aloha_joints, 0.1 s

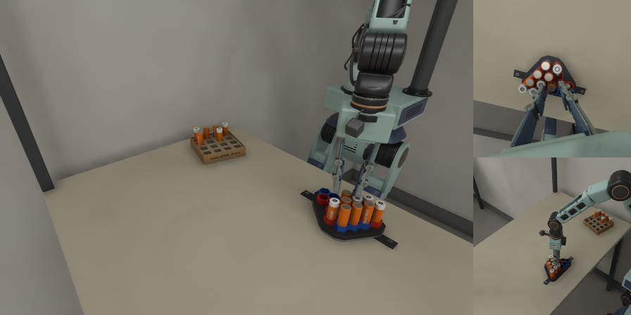R joints -31 33 -3 103 2 43 -5, 466 234 102, 1 0 -100, 52 -85 0, 32. Torso joints 407. Base. Camera 978 472 462, -54 -68 -50, -78 62 0
[-0.534, 0.585, -0.052, 1.799, 0.038, 0.751, -0.084, 0.23, 0.407, 0.000, 0.000, 0.000]

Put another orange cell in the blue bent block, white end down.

[-0.533, 0.570, -0.052, 1.799, 0.036, 0.766, -0.085, 0.23, 0.407, 0.000, 0.000, 0.000]
